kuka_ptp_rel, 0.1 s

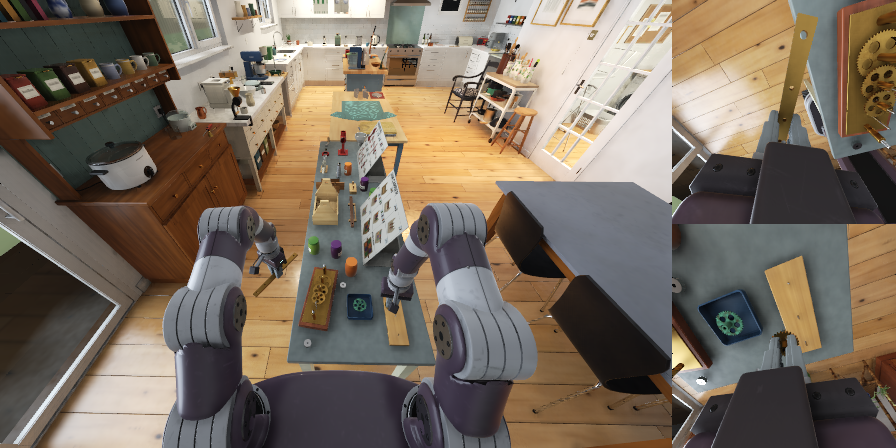R joints 1 27 35 102 -1 15 10, 395 -194 121, 0 -1 -100, -16 -99 1, 11. L joints 5 46 22 77 0 35 -39, 517 232 124, 0 0 -100, -55 -83 0, 18. Torso joints 809. Base. Camera 25 0 868, 72 0 -70, 0 -100 0

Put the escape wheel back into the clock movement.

R: PTP_REL {A1 -2.58, A2 -0.47, A3 -0.34, A4 0.10, A5 0.03, A6 0.71, A7 2.56}
R: GRIP(6.2)
L: GRIP(6.9)
